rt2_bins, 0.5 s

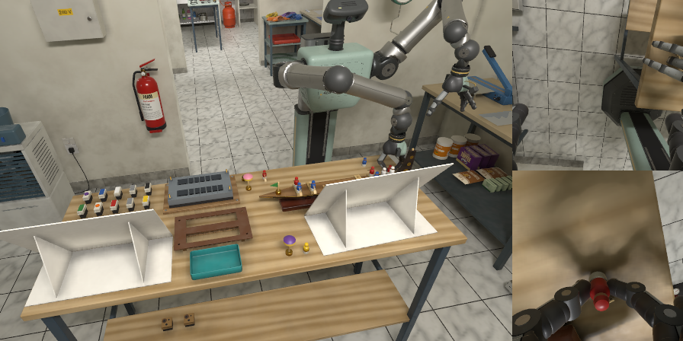R 438 132 26, 0 0 -100, 27 96 0, 12, tips 0 -14 144, 23 84 143, 0 15 146, -23 82 143. L 418 344 266, 0 0 -100, 0 -100 0, 126, tips 0 76 145, 23 -102 129, 0 -74 147, -23 -102 129. Base. Camera 1442 -633 850, -80 15 -58, 20 98 -3

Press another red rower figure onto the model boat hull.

0 128 128 138 128 128 128 255 128 128 128 128 123 130 128 128 128 128 127 129 128 128 128 128 128 128 0 128 128 128 128 128 128 128 128 128 128 128 128 128 128 128
